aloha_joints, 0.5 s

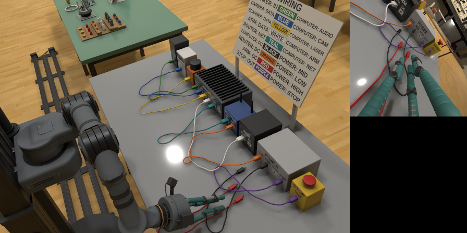R joints -1 87 67 88 -77 -79 139, 510 -395 49, 91 3 -42, 42 2 91, 25. Torso joints 714. Base. Camera 241 -908 963, 23 70 -67, 90 -42 -12
[-0.013, 1.525, 1.174, 1.538, -1.349, -1.385, 2.433, 0.19, 0.714, 0.000, 0.000, 0.000]

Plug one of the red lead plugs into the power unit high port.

[0.032, 1.406, 1.239, 1.395, -1.374, -1.405, 2.522, 0.19, 0.715, 0.000, 0.000, 0.000]
